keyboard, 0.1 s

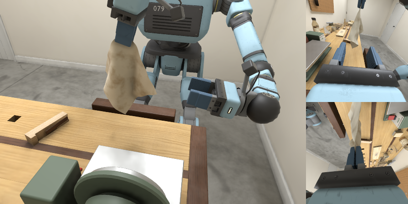R -61 147 472, -25 97 5, -19 0 -98, 2. L 113 262 438, -97 -14 19, 19 0 98, 56. Camera 1322, 2 57 82, 100 -4 0

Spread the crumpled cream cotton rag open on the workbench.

R> x2
